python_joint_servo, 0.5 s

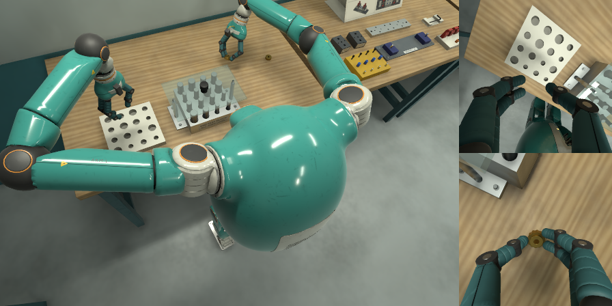R joints 80 37 -58 52 98 -90 0, 571 -138 931, -15 33 -93, 88 47 3, 22, tips 0 -20 145, 12 18 146, -12 19 147. L joints 78 96 -56 119 -73 94 -16, 355 349 1067, 0 0 -100, 49 -87 0, 32, tips 0 25 146, 12 -24 146, -12 -24 147. Torso joints 486. Base. Camera -211 302 1771, 37 -26 -89, -43 -90 8
right.servo_j([1.400, 0.653, -1.013, 0.911, 1.704, -1.572, 0.008])
right.gripper.move(0.022)
right.move_thumb(0.000, -0.020, 0.145)
right.move_index(0.012, 0.018, 0.146)
right.move_middle(-0.012, 0.019, 0.147)
left.servo_j([1.363, 1.671, -0.976, 2.077, -1.268, 1.638, -0.284])
left.gripper.move(0.032)
left.move_thumb(0.000, 0.025, 0.146)
left.move_index(0.012, -0.024, 0.146)
left.move_middle(-0.012, -0.024, 0.147)
torso.move(0.486)
base.move(0.000, 0.000, 0.000)

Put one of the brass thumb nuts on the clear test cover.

right.servo_j([1.092, 0.870, -0.779, 1.230, 1.848, -1.261, 0.335])
right.gripper.move(0.007)
right.move_thumb(0.000, -0.011, 0.142)
right.move_index(0.012, 0.012, 0.145)
right.move_middle(-0.012, 0.013, 0.145)
left.move_thumb(0.000, 0.025, 0.145)
